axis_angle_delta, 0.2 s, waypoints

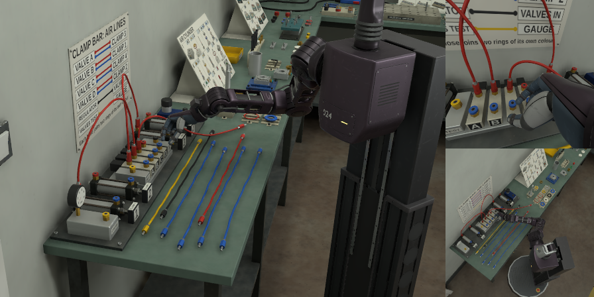R 332 -499 110, 60 14 -79, 22 -97 0, 11, tips 13 23 105, 13 56 105, 5 36 62, -8 34 55, -18 33 50. Base. Camera 1131 990 924, -50 -74 -45, -84 55 3

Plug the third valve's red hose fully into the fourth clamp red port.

position: -2.6 4.6 -0.2; rotation: 0.28 -0.94 0.21 12.1; gripper: 1.0; thumb: 0.0 0.1 0.0; index: 0.0 0.0 0.0; middle: 0.0 0.0 0.1; ring: 0.0 0.0 0.0; little: 0.0 0.0 0.0
base: 0.0 0.0 0.0
